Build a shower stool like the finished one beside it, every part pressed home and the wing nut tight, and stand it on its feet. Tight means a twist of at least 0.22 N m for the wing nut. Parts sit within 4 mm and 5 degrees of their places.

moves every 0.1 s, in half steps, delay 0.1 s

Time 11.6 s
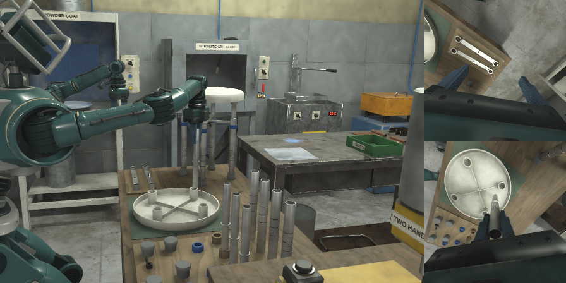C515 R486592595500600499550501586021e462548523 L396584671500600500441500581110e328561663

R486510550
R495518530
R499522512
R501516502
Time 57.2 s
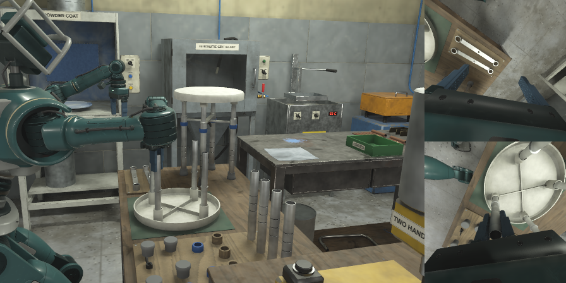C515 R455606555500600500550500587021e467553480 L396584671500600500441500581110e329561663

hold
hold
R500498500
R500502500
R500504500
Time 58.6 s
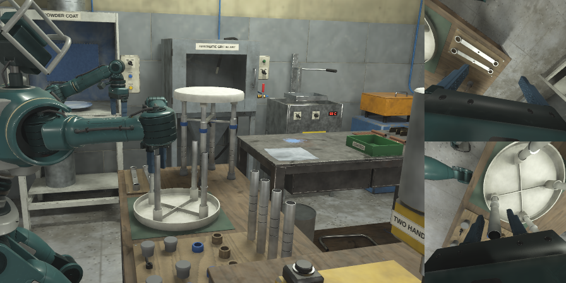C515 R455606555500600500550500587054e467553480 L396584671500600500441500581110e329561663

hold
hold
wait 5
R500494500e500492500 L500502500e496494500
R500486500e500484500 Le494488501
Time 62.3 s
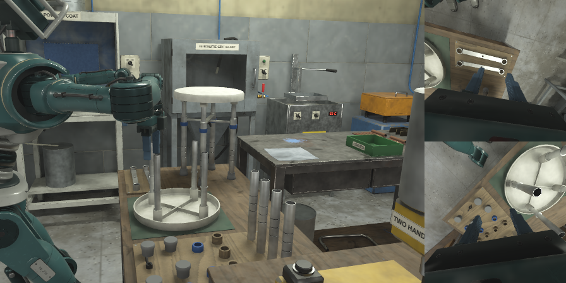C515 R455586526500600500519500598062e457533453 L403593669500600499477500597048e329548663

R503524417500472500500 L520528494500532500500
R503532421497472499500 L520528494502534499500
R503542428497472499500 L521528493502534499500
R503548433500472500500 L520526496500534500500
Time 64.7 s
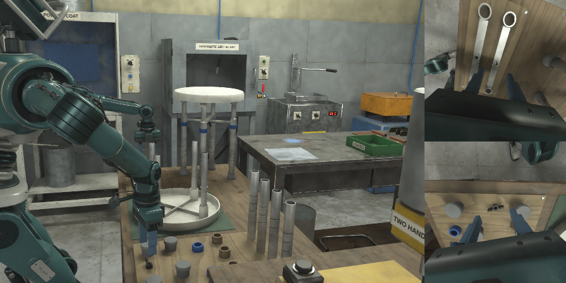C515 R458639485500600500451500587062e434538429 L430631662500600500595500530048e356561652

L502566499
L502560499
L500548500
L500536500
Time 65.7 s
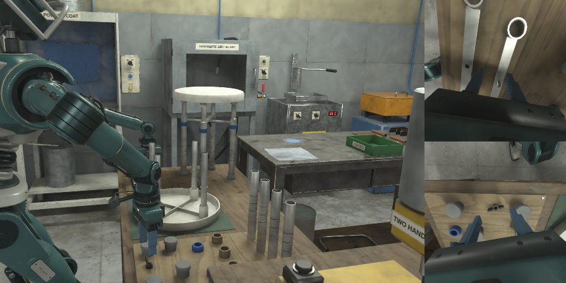C515 R458639485500600500451500587062e434538429 L430648661499600500596501528048e361569646

L504500495
L510500493
L514500488
L517502484
L517504484
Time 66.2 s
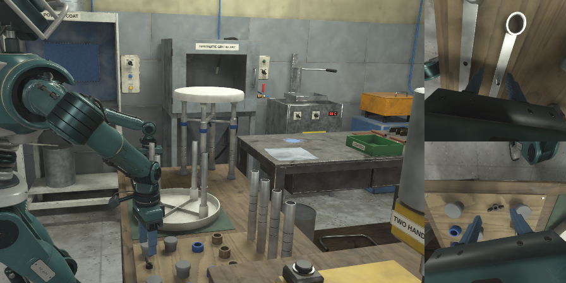C515 R458639485500600500451500587062e434538429 L432648660499600500596501528048e362569645

L516508487
L510514493
L504520495
L499518498
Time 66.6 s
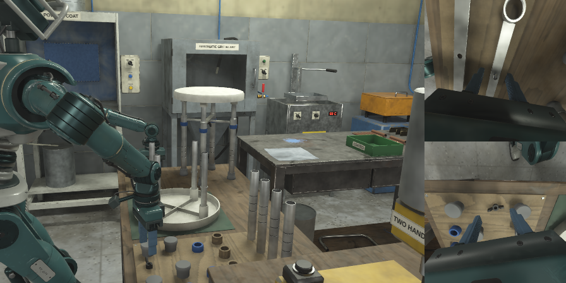C515 R458639485500600500451500587062e434538429 L435650657499600500596501528048e366570642

L499512498
L500506500
hold
hold
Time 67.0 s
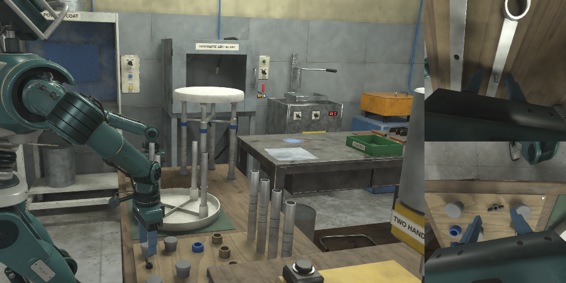C515 R458639485500600500451500587062e434538429 L435653657499600500596501528048e367572640

hold
L500502500500500500460
L501504502500500500460
L502504499500500500460
L502502499499500498466
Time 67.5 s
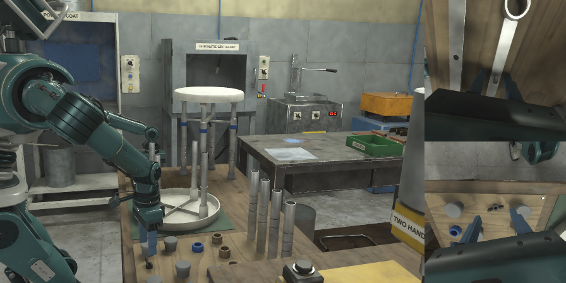C515 R458639485500600500451500587062e434538429 L435654657499600500596501528034e367572640

L500500500
L500500500500500500500
L500500500
hold
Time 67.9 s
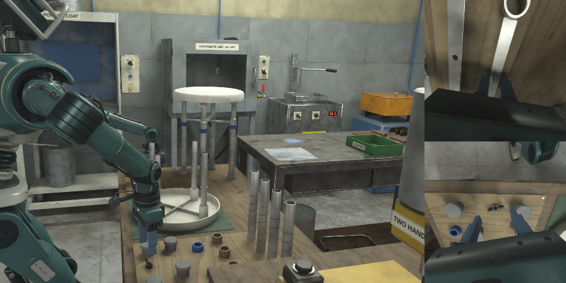C515 R458639485500600500451500587062e434538429 L435654657500600500596500528021e367572640

hold
L500488500
L500472500
L500454500e486474525
L500440500
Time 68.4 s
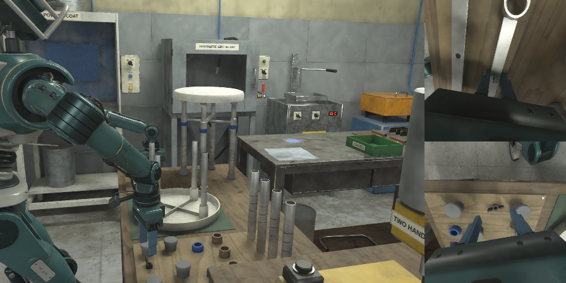C515 R458639485500600500451500587062e434538429 L435650657500600500596500528021e366571641

L499424498
L500414496
L502406495500498500500
L503402494500496500500
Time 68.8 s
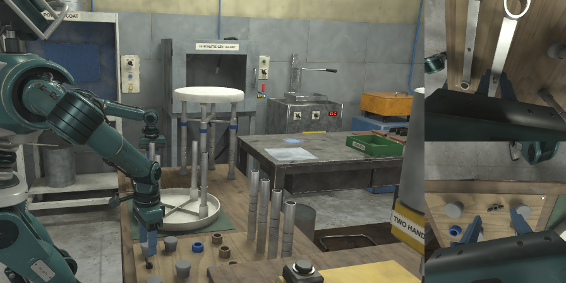C515 R458639485500600500451500587062e434538429 L435633656500600500596500529021e362564648

L502402492500492500500
L502406487498488501500e499456514
L503404485498484501500
L505406484500484500500
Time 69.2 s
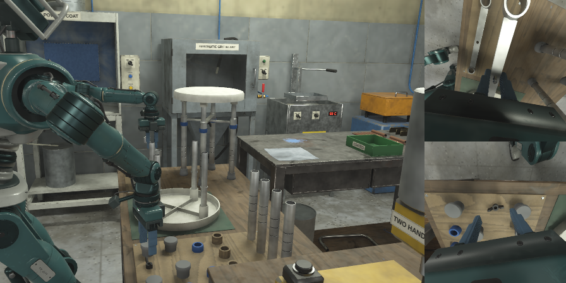C515 R458638485500600500451500587062e434538429 L436613654500600500594500535021e360555652

L506412481500486500500
L507420476500486500500
L512432467498484501500
L519444458498484501500
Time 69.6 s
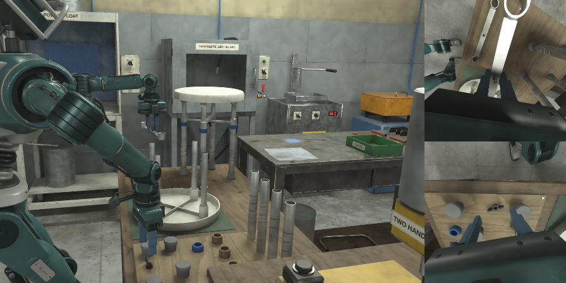C515 R458639485500600500451500587062e435538429 L437594650500600500589500546021e362548653

L523458449501484502500
L527468440500482500500
L533480430500482500500e540488472
L536492422500482500500
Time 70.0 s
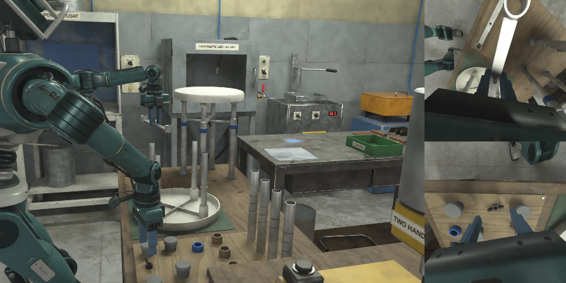C515 R458639485500600500451500587062e435538429 L443586638500600500582500557021e368544649

L537498417500482500500
L539498416500484500500
L539498416499484498500
L540498413499482498500
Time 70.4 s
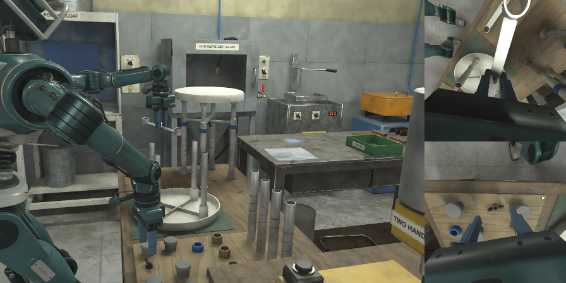C515 R458639485500600500451500587062e434539429 L451585620499600500574500567021e378543641

L538500414500482500500e544492443
Re500500500 L538500414500482500500
R500502500 L538502414500482500500
L537504412500482500500
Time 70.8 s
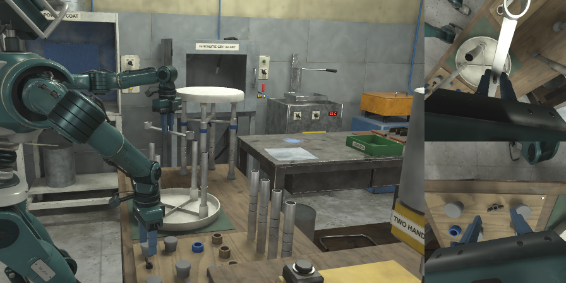C515 R458639485500600500451500587062e435538430 L459586602499600500564500577021e388542628

L537498412499484498500e538484426
L534500419499484498500
L528506433501486497500
L518514449500490500500
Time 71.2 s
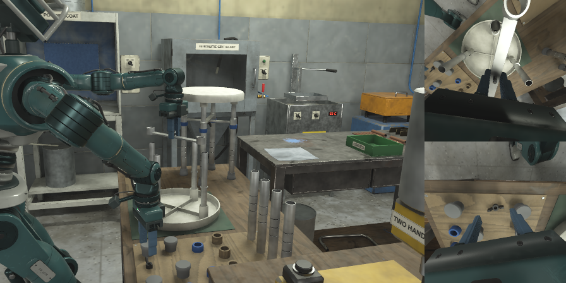C515 R458639485500600500451500587062e434539429 L467586584500600500554501584021e397540612

L511522474500494500500
L503524494
L500516500
hold
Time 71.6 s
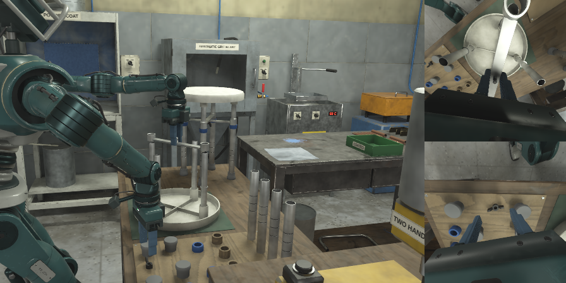C515 R458639485500600500451500587062e434539429 L469591579500600500551500586021e399542605

L500500500
hold
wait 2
L501498502
L502498504
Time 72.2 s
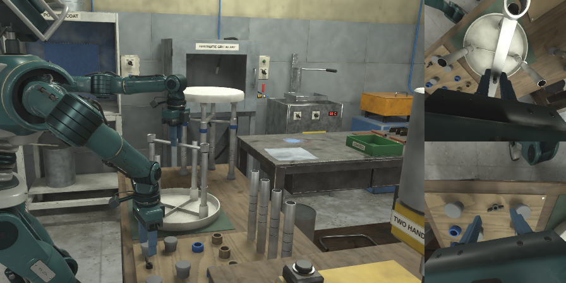C515 R458639485500600500451500587062e434539429 L469591579500600500551500586021e399542605

L504500503
L502502499
L502506499
L501508502
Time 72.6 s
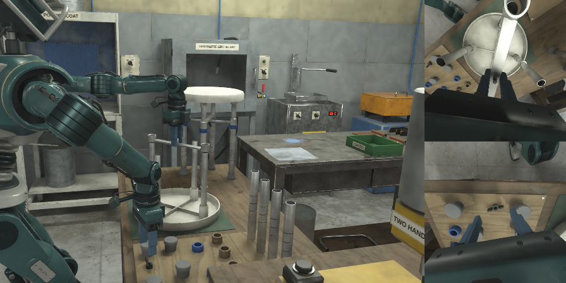C515 R458639485500600500451500587062e434539429 L470591579500600500551500586021e399542604

L501508502
L501508502
L500508500
L498510501
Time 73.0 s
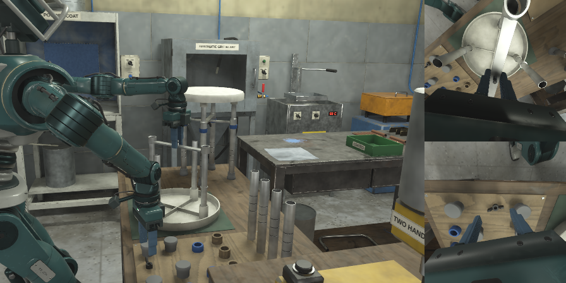C515 R458639485500600500451500587062e434539429 L470593580500600500551500586021e399543604

L498514501
L501514502
hold
L500502500
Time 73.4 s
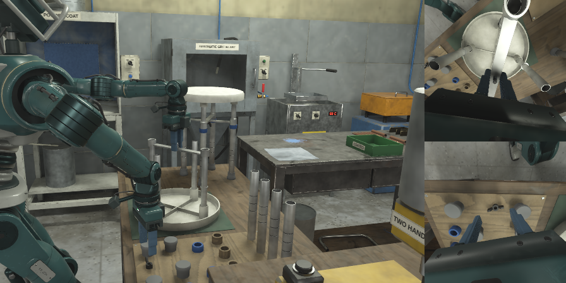C515 R458639485500600500451500587062e434539429 L469596580500600500551500586021e399545604

hold
hold
hold
L500506500
L500516500
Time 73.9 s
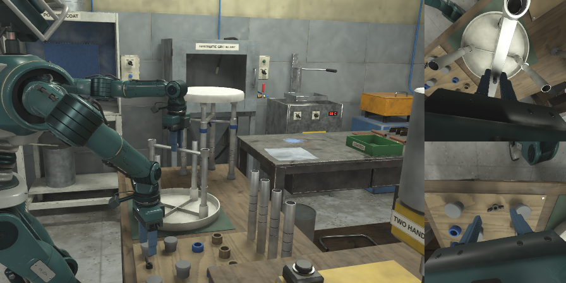C515 R458639485500600500451500587062e434539429 L469596580500600500551500586021e399545604

L500526500
L501530502
L500532500
L500534500
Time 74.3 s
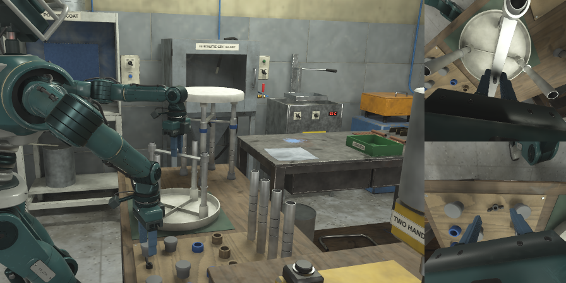C515 R458639485500600500451500587062e434539429 L469601580500600500551500586021e398547604

L498536501
L498536501
L500536500
L502536499
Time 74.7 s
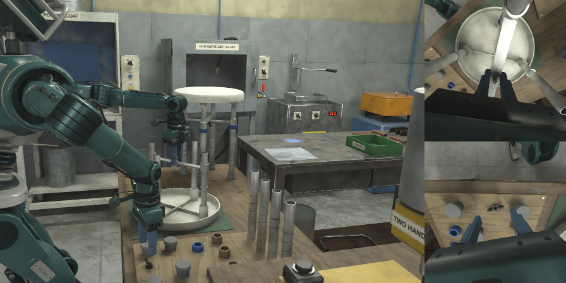C515 R458639485500600500451500587062e434539429 L469609580500600500551500586021e398551604

L502534499
L502532499
L500532500
L500530500
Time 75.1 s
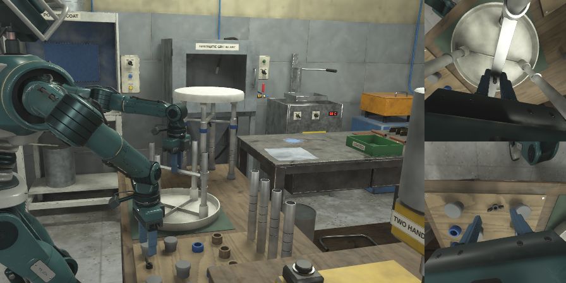C515 R458639485500600500451500587062e434539429 L469617580500600500551500586021e398555601

L500522500
L500516500
L502512499
L500510500
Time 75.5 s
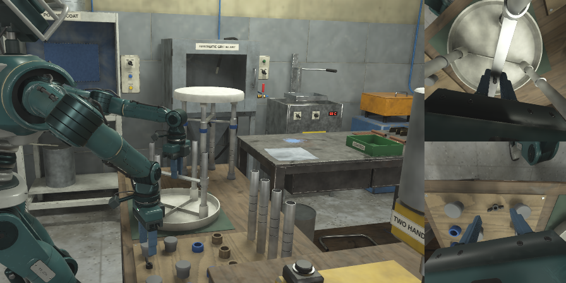C515 R458639485500600500451500587062e434539429 L469622580500600500551500586021e397557599

L500508500
L500510500
L500508500
L500508500
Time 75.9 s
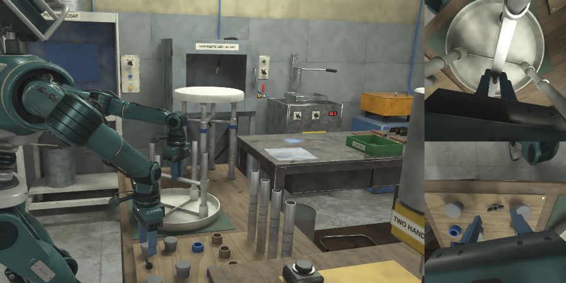C515 R458639485500600500451500587062e434539429 L469623579500600500551500586021e397558598

L500510500
L500512500
hold
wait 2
L498506501
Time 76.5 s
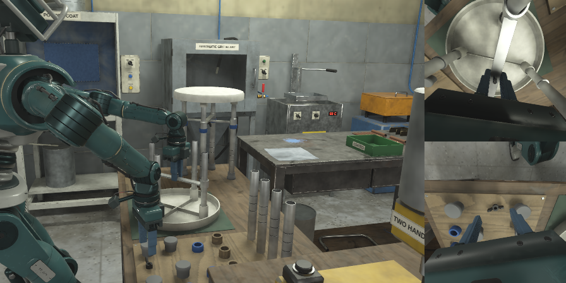C515 R458639485500600500451500587062e434539429 L470623579500600500551500586021e397558598

L498502501
L498496501
L500492500
L502490499
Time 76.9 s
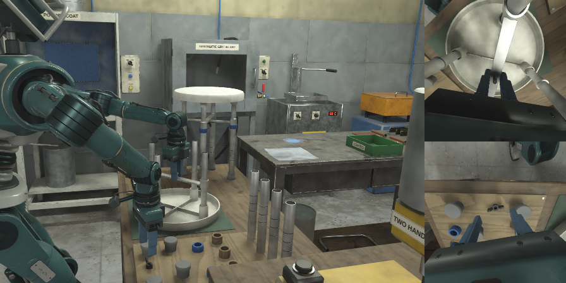C515 R458639485500600500451500587062e434539429 L469623580500600500551500586021e397558599

L502492499
hold
hold
hold
L500490500
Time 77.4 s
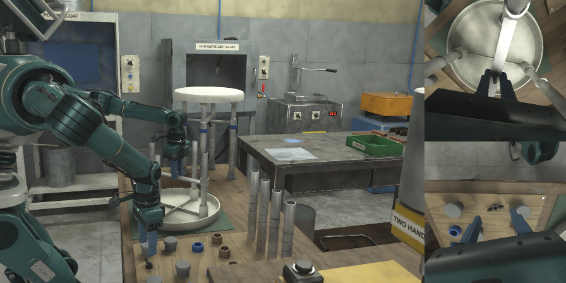C515 R458639485500600500451500587062e434539429 L470622579500600500551500586021e397558599

L498478501
L500472500
L500474500e502482508
L500478500
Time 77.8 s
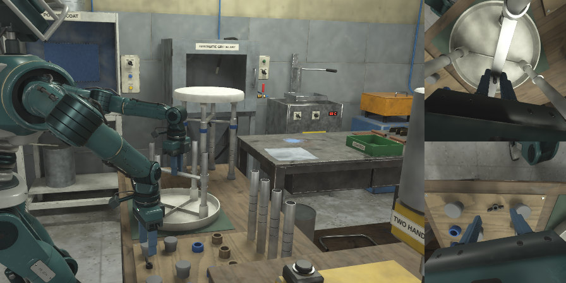C515 R458639485500600500451500587062e434539429 L470618579500600500551500586021e397556600

L500482500
L499490498
hold
L500506500
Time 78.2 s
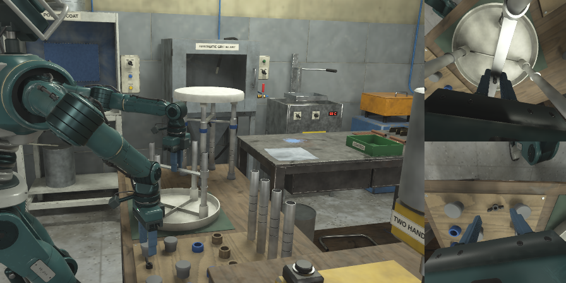C515 R458639485500600500451500587062e434539429 L469615579500600500551500586021e398554601

L500514500
L500520500
L500522500
L500524500
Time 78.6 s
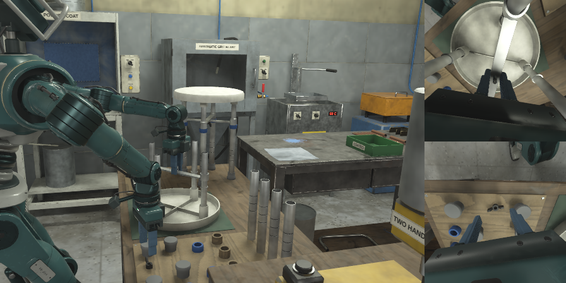C515 R458639485500600500451500587062e434539429 L469618579500600500551500586021e398555601

L500524500
L500518500
L500514500
L500512500
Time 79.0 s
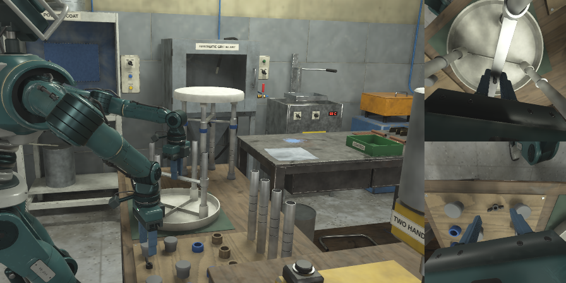C515 R458639485500600500451500587062e434539429 L469622579500600500551500586021e397557599

L499512498
L500510500
L500514500
L500518500
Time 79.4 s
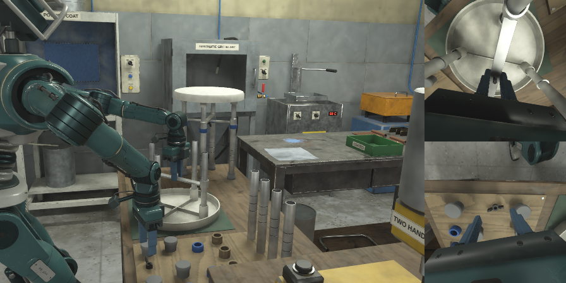C515 R458639485500600500451500587062e434539429 L469623579500600500551500586021e397558598

L500520500
L501524502
hold
hold
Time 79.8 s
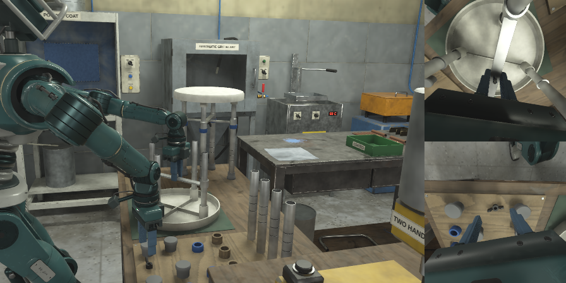C515 R457639485500600500451500587062e434539429 L469623579500600500551500586021e398558597

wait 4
L501518502
L501512502
L501506502
L501500502
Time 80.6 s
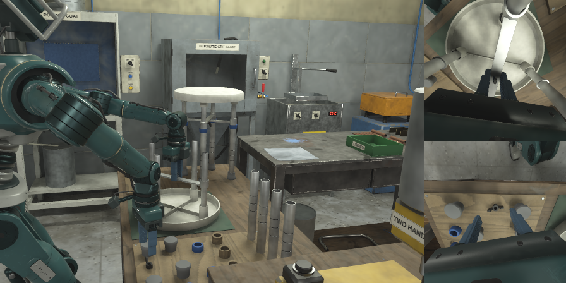C515 R458639485500600500451500587062e434539429 L469623579500600500551500586021e397558598

L500496500
L500494500
L500492500
L500494500
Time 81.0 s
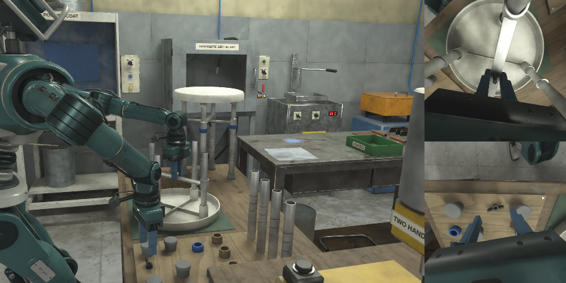C515 R458639485500600500451500587062e434539429 L469623579500600500551500586021e397558598

hold
L500498500
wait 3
L500504500
L500506500
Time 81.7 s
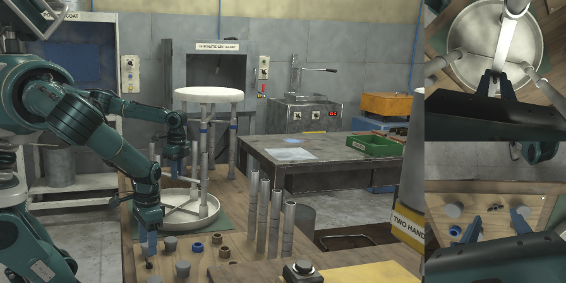C515 R458639485500600500451500587062e434539429 L469622579500600500551500586021e397557599

L500508500
L501506502
hold
hold
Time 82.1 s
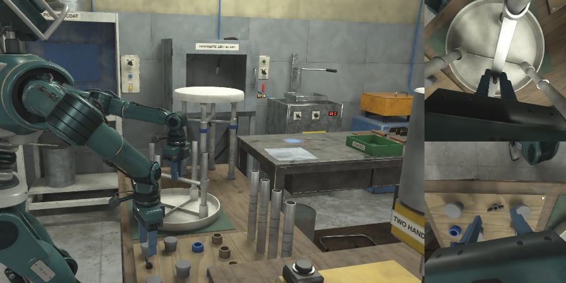C515 R458639485500600500451500587062e434539429 L470623579500600500551500586021e397558598

L500502500500500500525
hold
hold
hold
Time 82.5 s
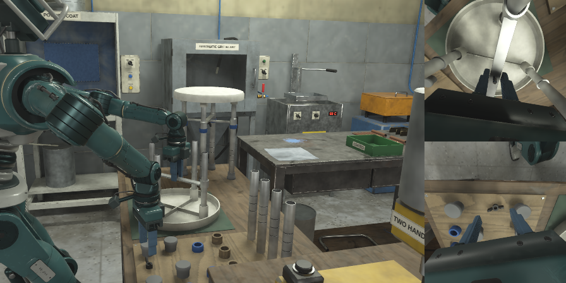C515 R458639485500600500451500587062e434539429 L470624580500600500551500586030e397558598

L500500500
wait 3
L500498500
L500486500
L500472500
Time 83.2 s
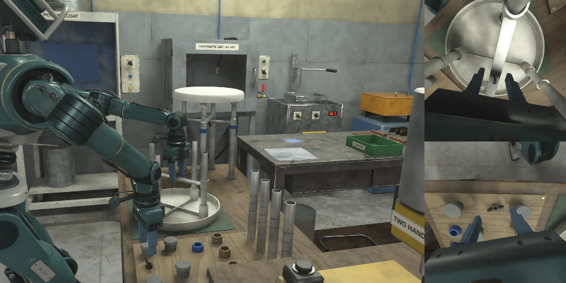C515 R458639485500600500451500587062e434539429 L470624580500600500551500586046e397558598

L498456501
L499440503
L501424502e505460522
L501410502
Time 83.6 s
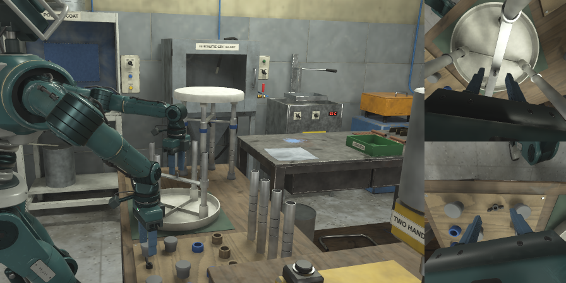C515 R458639485500600500451500587062e434539429 L469615580500600500551500586046e397555602

L500402500
L498398501
L494412506
L488428515500502500500
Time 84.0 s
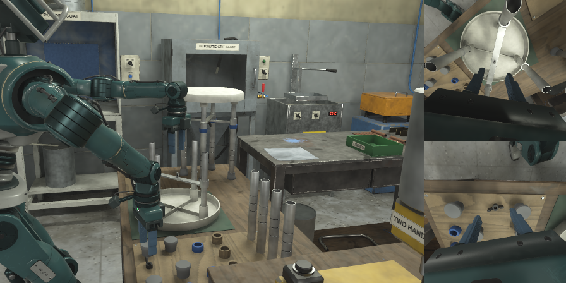C515 R458639485500600500451500587062e434540429 L469594580500600500551500586046e398544605

L472454537500510500500
L458476556500516500500
L448496568501520502500e463506588
L445502575499522503500
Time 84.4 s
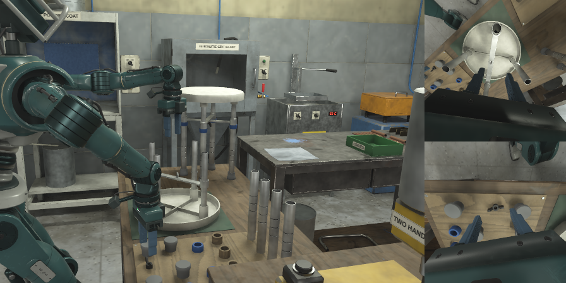C515 R458639485500600500451500587062e434540429 L464583587501600500556500583046e395541616

L444504577498522501500
L443504580500520500500
L443504580501520502500
L442506578501520502500
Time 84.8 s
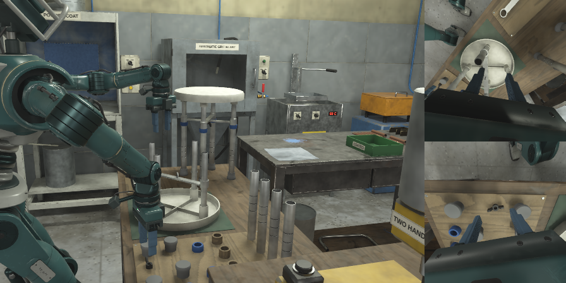C515 R458639485500600500451500587062e434539429 L452583604501600500569500573046e384543634

L444508577501522502500e437504561
L445508579498522501500
L444508582498520501500
L444508582501520502500
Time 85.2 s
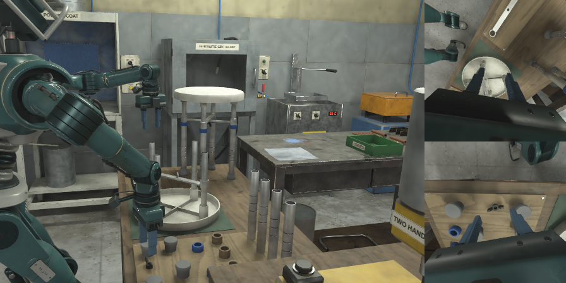C515 R458639485500600500451500587062e434539429 L439585620500600500579500561046e370545647

L445508579501520502500
L448510573500520500500
L454518567500520500500
L459528563501520502500
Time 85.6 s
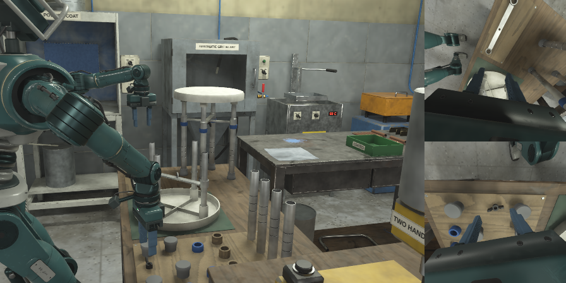C515 R458639485500600500451500587062e434539429 L427587637500600500587500548046e356547656

L466542555501518502500
L468556546500514500500
L474568536500512500500e464518508
L480578531500510500500
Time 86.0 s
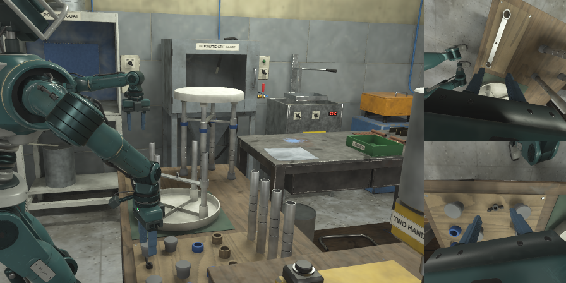C515 R458639485500600500451500587062e434539429 L419595649500600500593500536046e345550659

L485586524500510500500
L490592519500510500500
L492596515502510499500
L494596514502508499500
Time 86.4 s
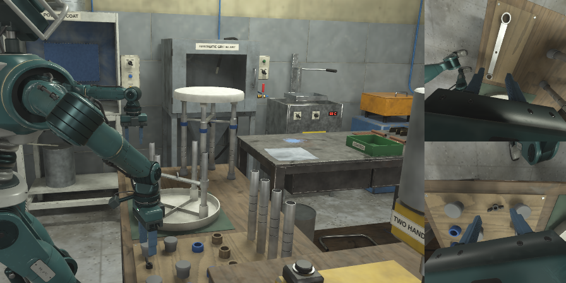C515 R458639485500600500451500587062e434539429 L416613654499600500596501529046e341556659

L494596510
L496596505
L500584500
L500568500
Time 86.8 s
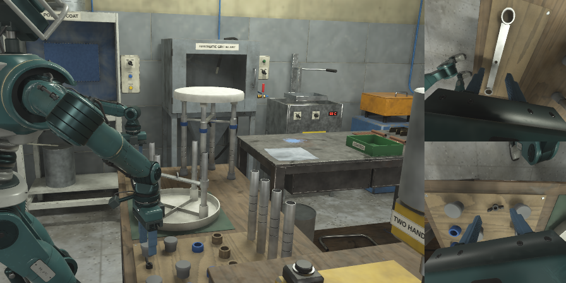C515 R458639485500600500451500587062e434539429 L415634656500600500597500525046e341564657

L502550499e510516493
L501536502
L503518501
hold
